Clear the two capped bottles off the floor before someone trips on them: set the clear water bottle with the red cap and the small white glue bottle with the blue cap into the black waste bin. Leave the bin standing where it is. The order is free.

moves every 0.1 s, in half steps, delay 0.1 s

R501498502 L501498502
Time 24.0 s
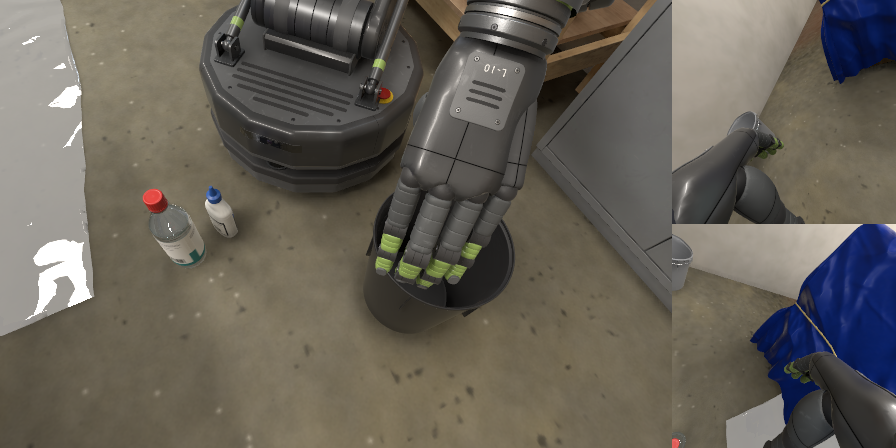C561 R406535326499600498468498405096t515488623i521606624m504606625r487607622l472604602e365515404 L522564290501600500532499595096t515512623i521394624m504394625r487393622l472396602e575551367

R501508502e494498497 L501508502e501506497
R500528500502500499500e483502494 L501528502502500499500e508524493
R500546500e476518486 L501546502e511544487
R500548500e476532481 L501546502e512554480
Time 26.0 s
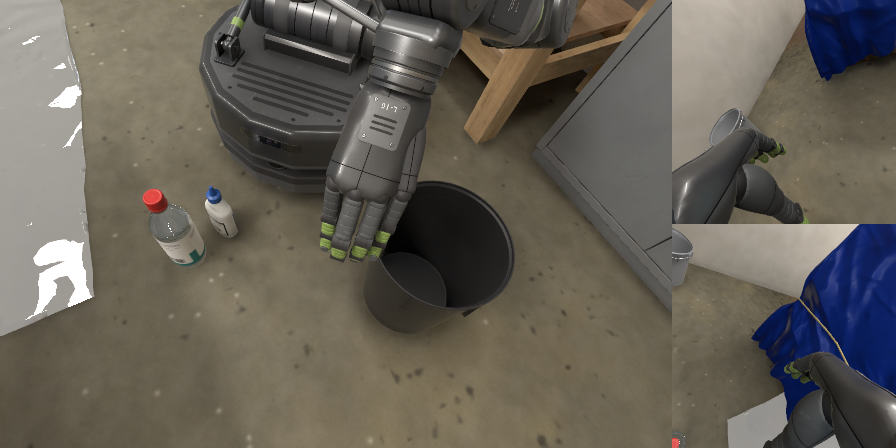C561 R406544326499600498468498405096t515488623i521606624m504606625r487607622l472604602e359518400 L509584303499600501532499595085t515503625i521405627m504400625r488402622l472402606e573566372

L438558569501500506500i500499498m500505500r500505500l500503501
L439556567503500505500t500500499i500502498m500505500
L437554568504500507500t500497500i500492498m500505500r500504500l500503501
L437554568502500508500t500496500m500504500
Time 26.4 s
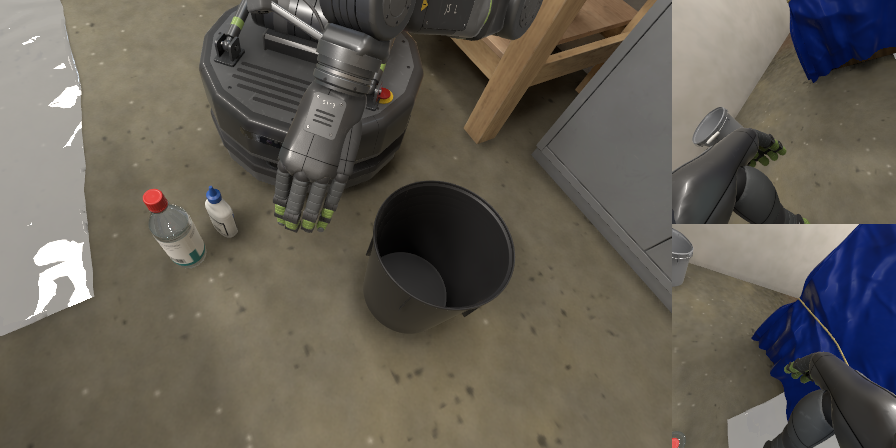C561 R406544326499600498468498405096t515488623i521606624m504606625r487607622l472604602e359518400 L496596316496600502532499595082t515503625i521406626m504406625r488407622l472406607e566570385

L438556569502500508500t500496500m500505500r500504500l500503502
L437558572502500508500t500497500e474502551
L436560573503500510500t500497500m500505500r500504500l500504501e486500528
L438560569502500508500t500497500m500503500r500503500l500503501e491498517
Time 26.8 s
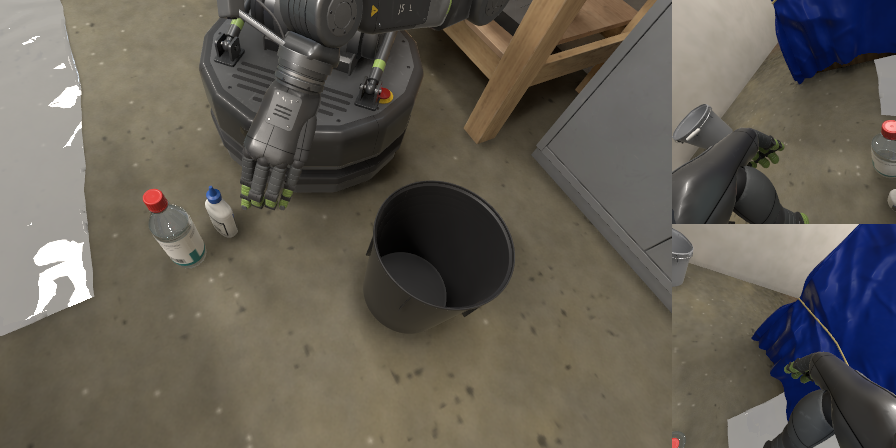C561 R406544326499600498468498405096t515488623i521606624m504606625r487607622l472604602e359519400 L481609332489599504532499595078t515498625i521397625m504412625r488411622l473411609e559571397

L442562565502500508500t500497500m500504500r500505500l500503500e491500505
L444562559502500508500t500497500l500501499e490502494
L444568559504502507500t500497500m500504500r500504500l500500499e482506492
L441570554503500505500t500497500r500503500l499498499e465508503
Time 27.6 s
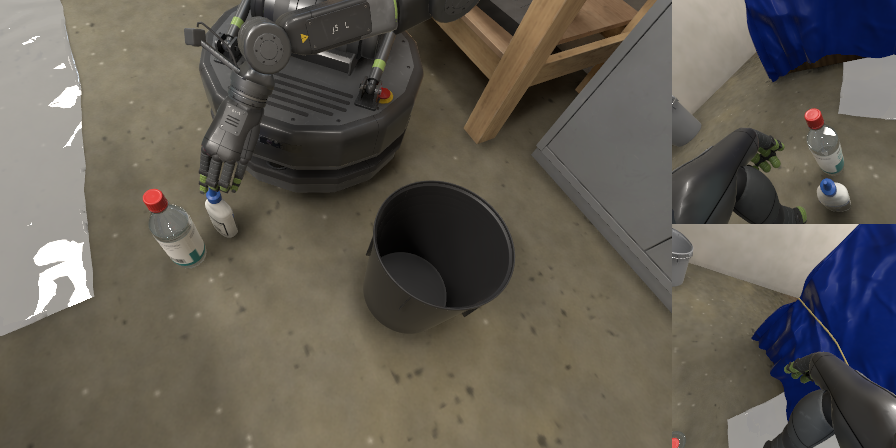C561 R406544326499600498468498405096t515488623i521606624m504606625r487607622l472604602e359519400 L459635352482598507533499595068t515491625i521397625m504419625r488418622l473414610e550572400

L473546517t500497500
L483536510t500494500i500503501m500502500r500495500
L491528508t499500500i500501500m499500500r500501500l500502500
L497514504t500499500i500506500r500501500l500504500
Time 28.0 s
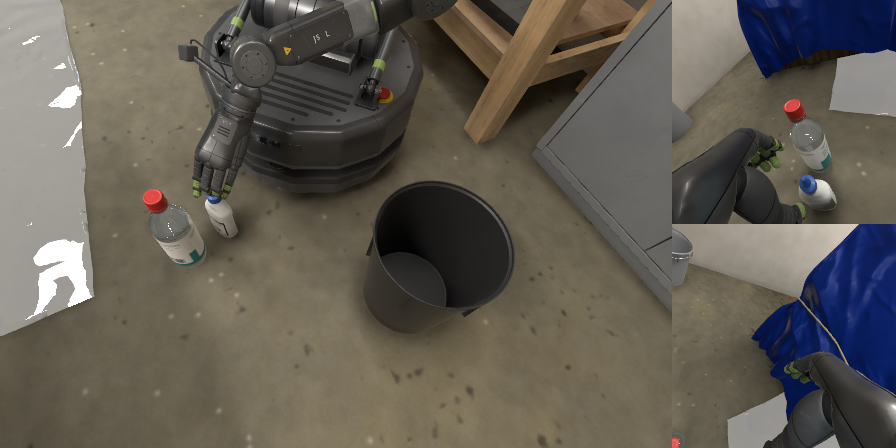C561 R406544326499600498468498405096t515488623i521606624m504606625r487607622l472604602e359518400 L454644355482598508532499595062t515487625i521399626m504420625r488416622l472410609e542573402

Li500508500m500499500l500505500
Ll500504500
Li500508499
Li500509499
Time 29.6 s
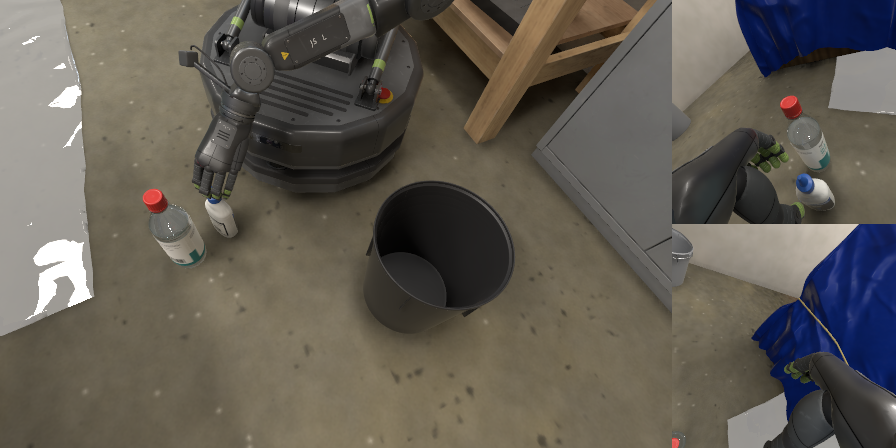C561 R406544326499600498468498405096t515488623i521606624m504606625r487607622l472604602e359518400 L453647355482598508532499595053t515487624i521419626m504419625r488419622l473417609e540573401

L493528495499500503500m500501500e486502483
L490530494m500500501r500501500e484504472
L491534496i500501500m500501500e483504473
L492534498t500499500l500501500e484504472
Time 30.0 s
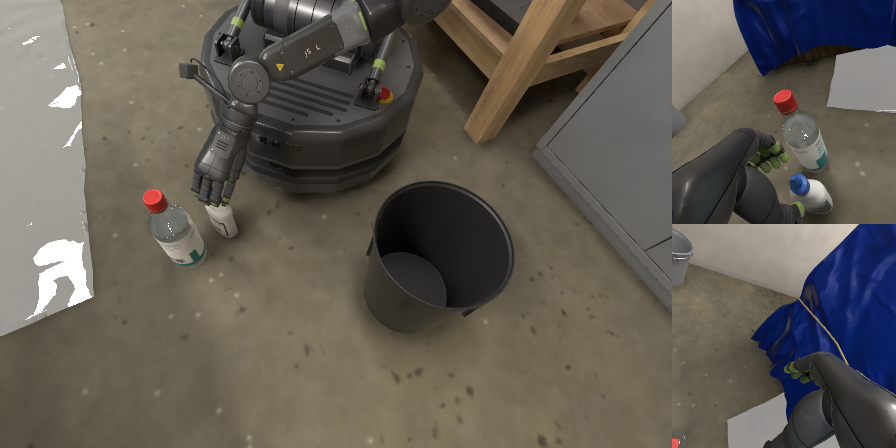C561 R406544326499600498468498405096t515488623i521606624m504606625r487607622l472604602e359518400 L451652354481598507532499595052t515486624i521420626m504419626r488419622l473417609e538573398

L496534497e487504468
L497530499e489502465
L500528500i500501500e490502469
L498524501r500501500e489500476
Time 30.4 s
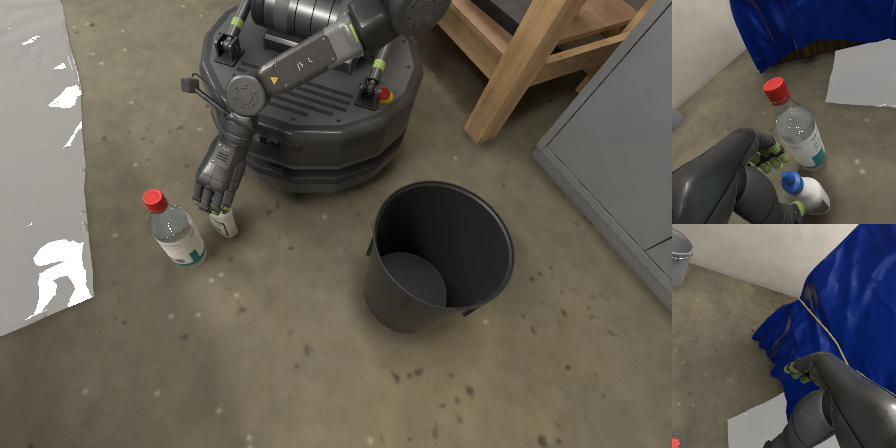C561 R406544326499600498468498405096t515488623i521606624m504606625r487607622l472604602e359518400 L450660354481598507532499595050t515486624i521420626m504420625r488420622l473418609e535574391

L500518500m500501500e489500481
L500512500e491500484
L500506500498500501500e496500489
Le498500497
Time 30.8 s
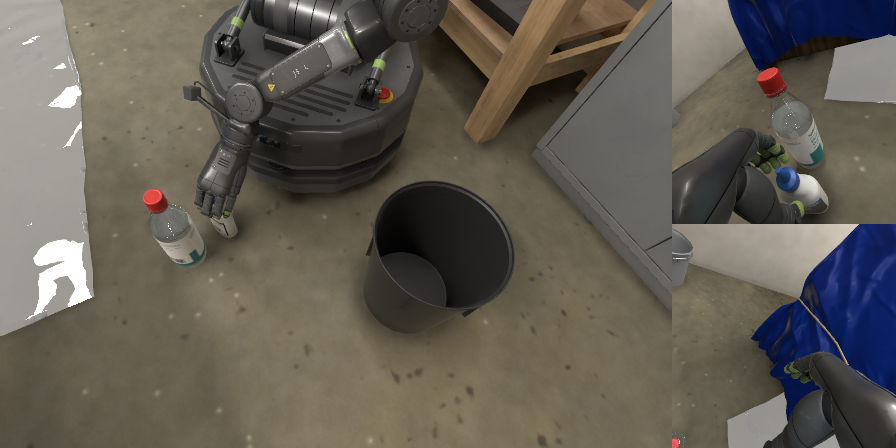C561 R406544326499600498468498405096t515488623i521606624m504606625r487607622l472604602e359518400 L450663354481598507532499595050t515486624i521421626m504421625r488421622l473418609e533574388

hold
hold
hold
L501494502t500499500r500503500l500504500
L501490502t500494500i500503500m500501500r500506500l500506500
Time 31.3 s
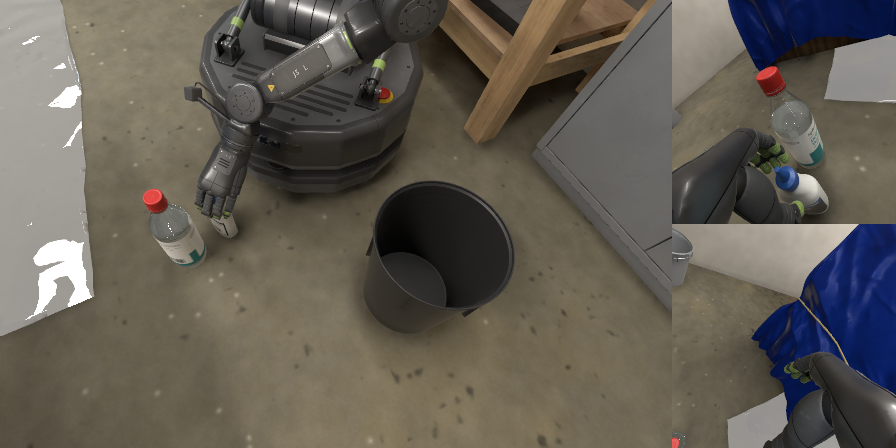C561 R406544326499600498468498405096t515488623i521606624m504606625r487607622l472604602e359518400 L450663354481598507532500595050t515486624i521421626m504421625r488421622l473418609e533574388

Lt500498500i500502500m500502500r500502500l500502500
Lt500495500i500505500m500505500r500504500l500503500
Li500504500m500505500
Lt500496500i500503500m500501500
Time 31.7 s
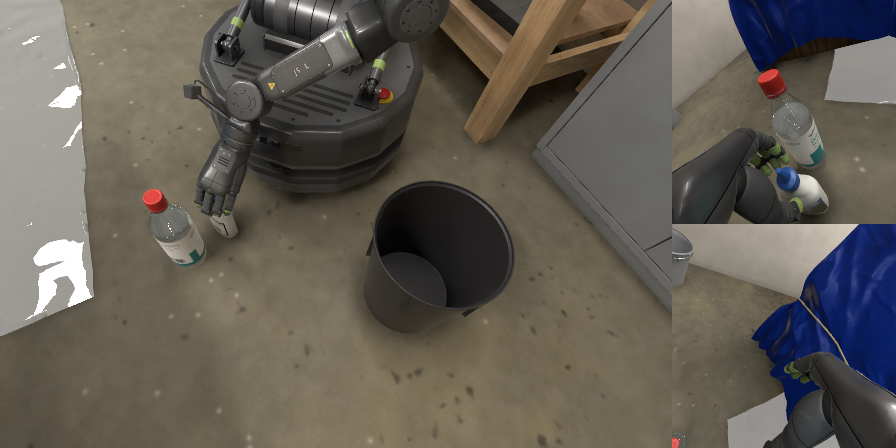C561 R406544326499600498468498405096t515488623i521606624m504606625r487607622l472604602e359518400 L450662354481598507532500595044t515482624i521424626m504423625r488425622l472422609e534574388

Lt501488498i500507499m500502500
Lt500497500i500504500m500504500r500503500l500503500
Lt500497500i500505500r500505500l500505500
Lt499499501i500504500m500505500r500505500l500505500
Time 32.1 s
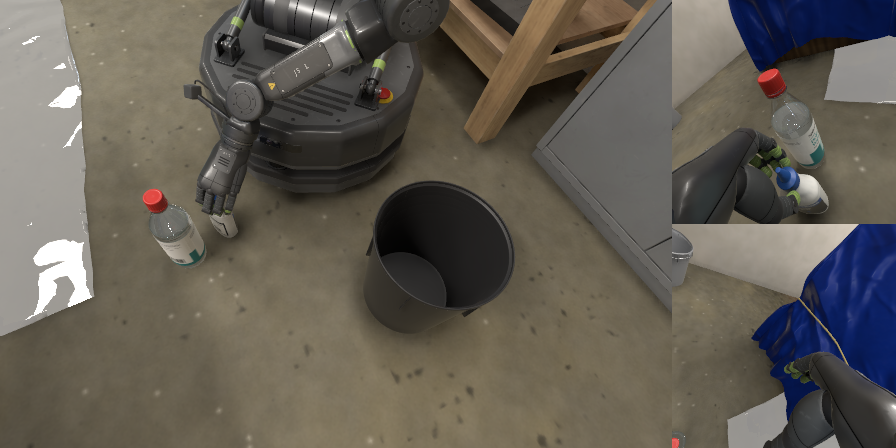C561 R406544326499600498468498405096t515488623i521606624m504606625r487607622l472604602e359518400 L450662354481598507532500595030t516473623i521430625m504427625r488428622l472425609e534574388

Li500505500m500505500r500505500l500505500
Lt500497500i500505500m500505500r500505500l500505500
Lt500501500i501500500m500505500r500505500l500505500
Li500499500m500505500r500505500l500505500
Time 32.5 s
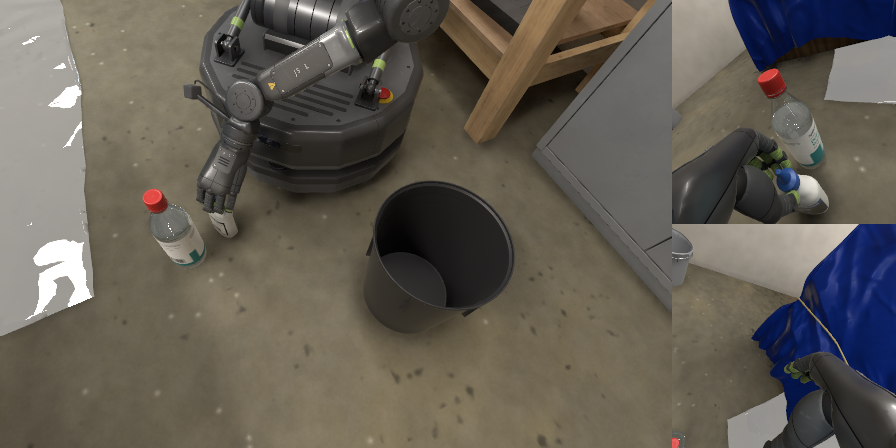C561 R406544326499600498468498405096t515488623i521606624m504606625r487607622l472604602e359518400 L450662354481598507532500595025t515474625i521433626m504434625r488434622l472432609e534574388

Lt500498500i500502500m499500500r500505500l500505500
Lt501488497i499507498m500501499
Lt501481495i500511497m500502498
Lt501485496i500509497
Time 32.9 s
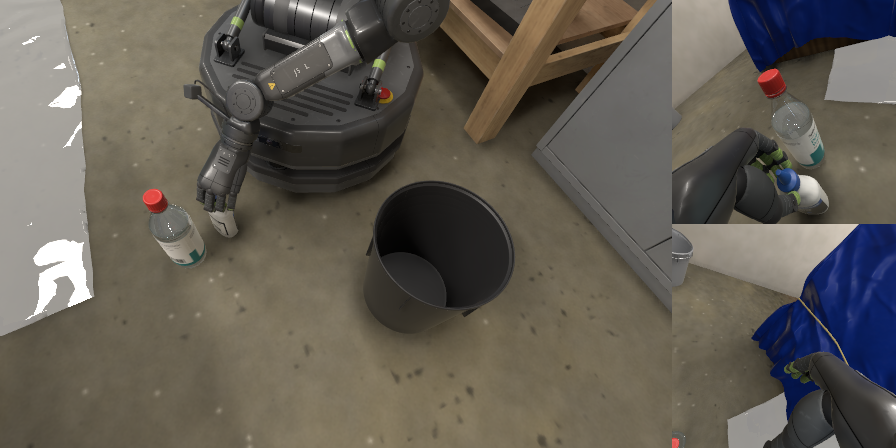C561 R406544326499600498468498405096t515488623i521606624m504606625r487607622l472604602e359518400 L450662354481598507532500595024t515474625i521434626m504435625r488440622l472438609e534574388

L500496500t501485496i500510497m500505498
hold
Li499511497
Lt502484496m501504499
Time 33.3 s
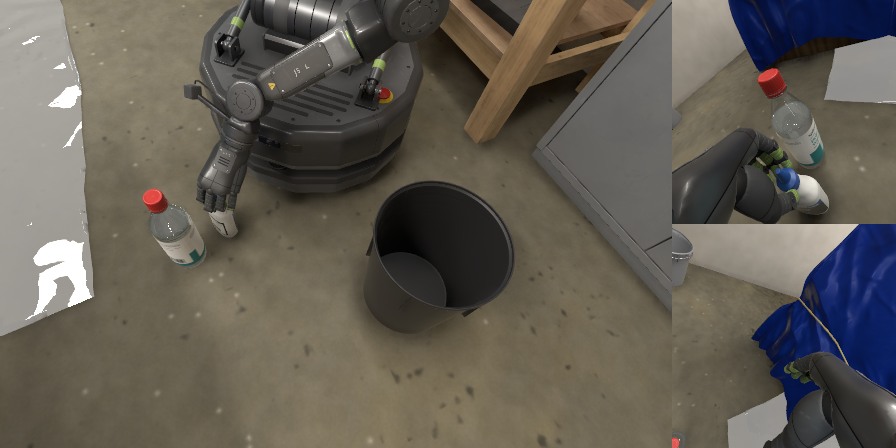C561 R406544326499600498468498405096t515488623i521606624m504606625r487607622l472604602e359518400 L450662354481598507532500595022t515471624i521434626m504435625r488441622l472438609e534574388

hold
Lt502483495
Li499512497
L500496500
Lt502483495i499513496m500505498
Lm500506498
L500496500t502482494
Lt502481494i499513496
hold
L500492500t502480494i499514496
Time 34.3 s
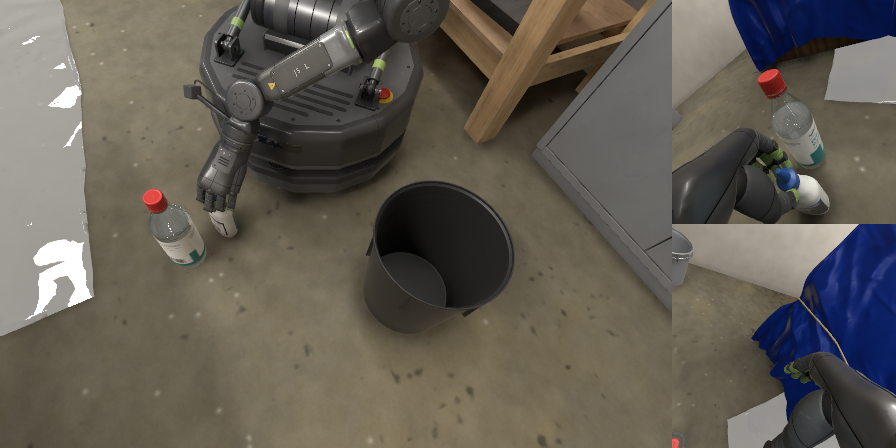C561 R406544326499600498468498405096t515488623i521606624m504606625r487607622l472604602e359518400 L450662354481598507532500595022t515471624i521434626m504435625r488441622l472438609e534574388

L500484500
L500474500t503480493
L501466497i499515495
L503454496
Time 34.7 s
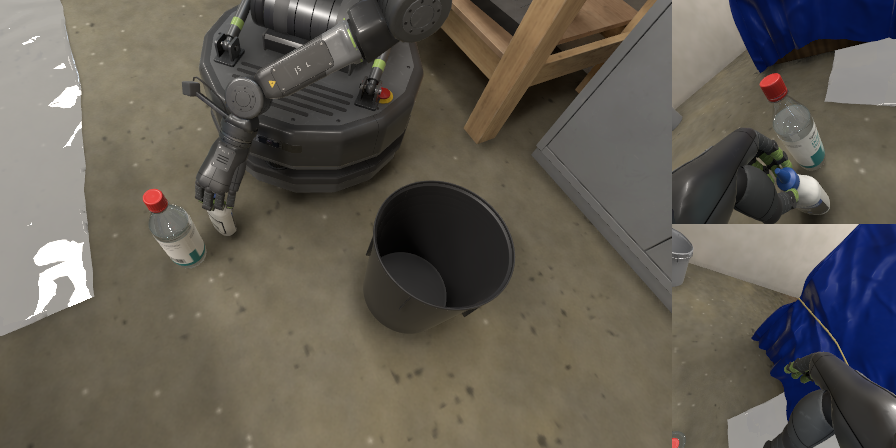C561 R406544326499600498468498405096t515488623i521606624m504606625r487607622l472604602e359518400 L450660354481598507532500595022t515471624i521434626m504435625r488441622l472438609e535574389

L505444497
L509434495
L512426493e538498495
L518418487
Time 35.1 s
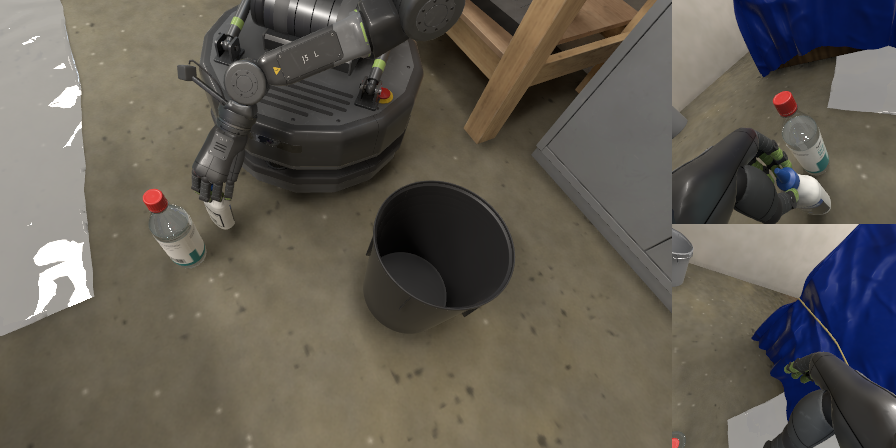C561 R406544326499600498468498405096t515488623i521606624m504606625r487607622l472604602e359518400 L451650353481598507532500595021t515471624i521434626m504435625r488441622l472438609e541574390

L522412483
L530410476
L536412470e545496477
L541418468
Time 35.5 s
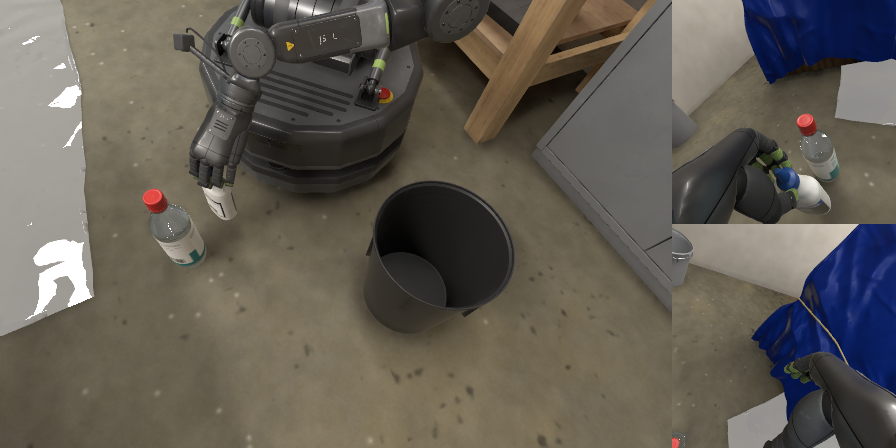C561 R406544326499600498468498405096t515488623i521606624m504606625r487607622l472604602e359518400 L455633350480598506532500595021t515471624i521434626m504435625r488441622l472438609e550573389

L545420466
L551424464
L557428463
L563432460e556482464
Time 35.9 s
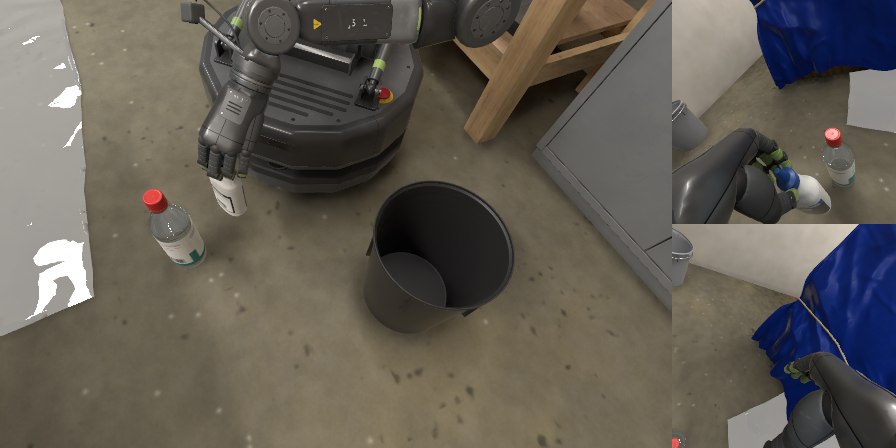C561 R406544326499600498468498405096t515488623i521606624m504606625r487607622l472604602e359518400 L466616342480598507532500595021t515471624i521434626m504435625r488441622l472438609e562571383

L562434458e554478458
L561436454
L560438455
L564440455502500499500
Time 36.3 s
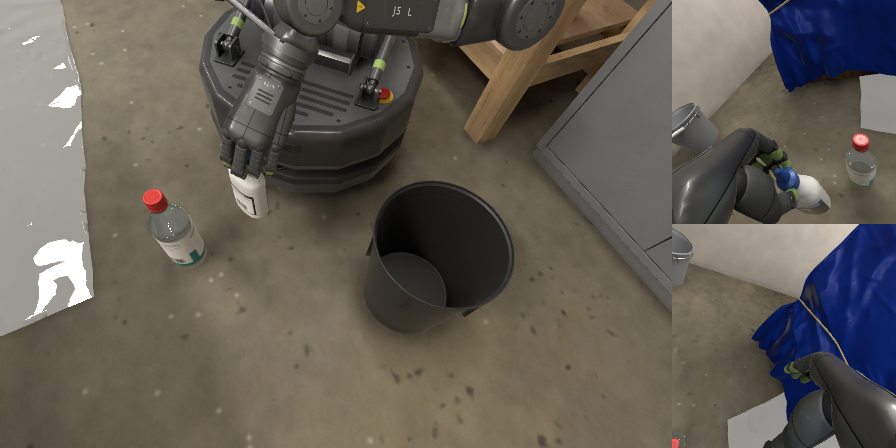C561 R406544326499600498468498405096t515488623i521606624m504606625r487607622l472604602e359518401 L478604334480598507532500595021t515471624i521434626m504435625r488441622l472438609e573566376

L567444456
L572446457
L578448459e574442465
L581450461e581432468
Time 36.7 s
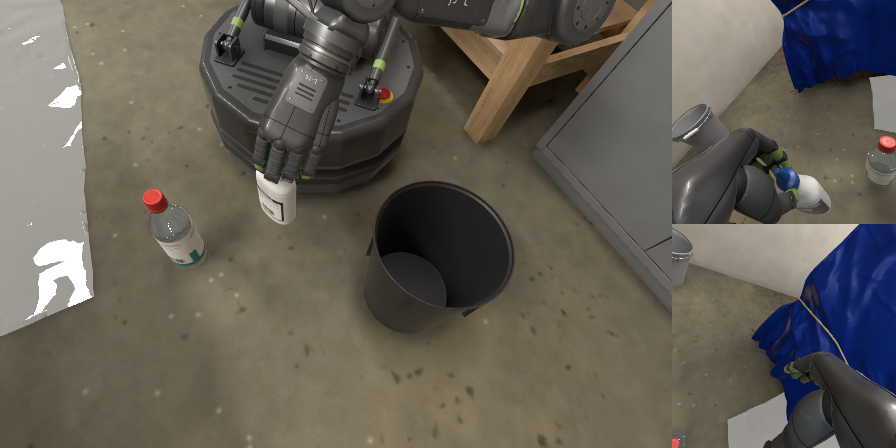C561 R406544326499600498468498405096t515488623i521606624m504606625r487607622l472604602e359518401 L490594326481598507532499595021t515471624i521434626m504435625r488441622l472438609e582561371

L581454461e579424474
L583462467e580416483
L584470474e579404490
L589478480
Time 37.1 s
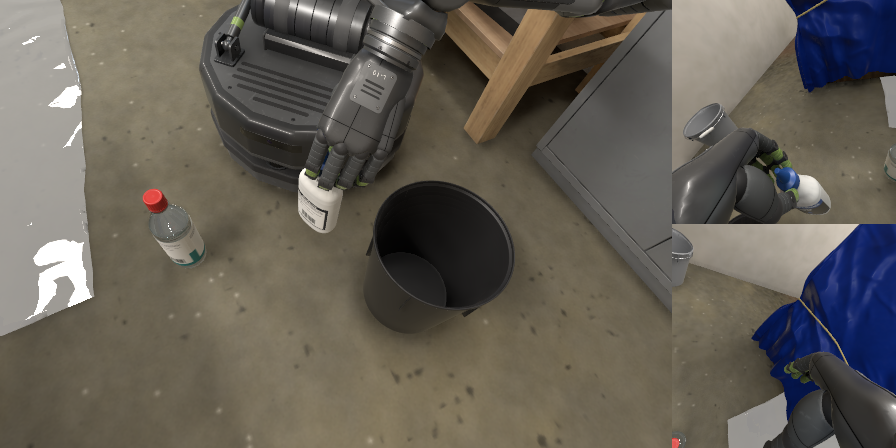C561 R406544326499600498468498405096t515488623i521606624m504606625r487607622l472604602e359518401 L506586319481598507533499595021t515471624i521434626m504435625r488441622l472438609e598546366

L591482483
L578488488
L556492494
L539496496e522426486
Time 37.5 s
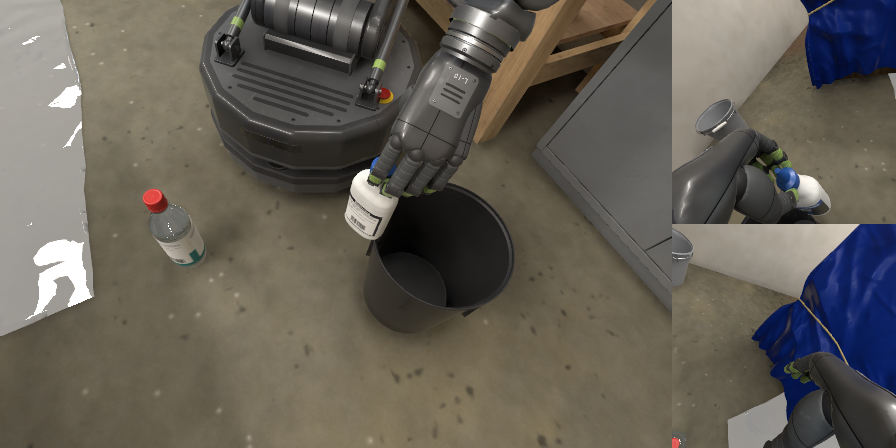C561 R406544326499600498468498405096t515488623i521606624m504606625r487607622l472604602e359518401 L523582315481598507533499595021t515471624i521434626m504435625r488441622l472438609e613522366

L534498499e513428479
L532498500e510428476
L532496500e508442489
L538502502e509470516
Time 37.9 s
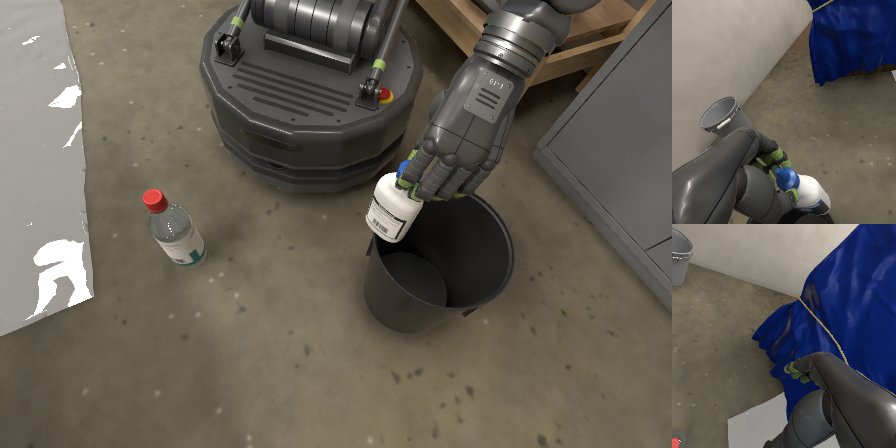C561 R406544326499600498468498405096t515488623i521606624m504606625r487607622l472604602e359518400 L530583314481598507533499595021t515471624i521434626m504435625r488441622l472438609e616507363

L553512505
L564524508
L558532504
L539536501
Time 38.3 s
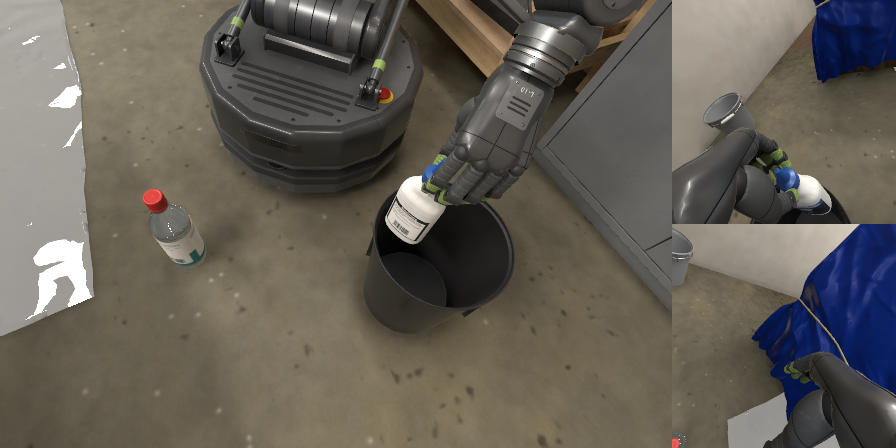C561 R406544326499600498468498405096t515488623i521606624m504606625r487607622l472604602e359518401 L540586315481598508532499595021t515471624i521434626m504435625r488441622l472438609e619505372

L523534501
L513530502
L505522502
L503514501
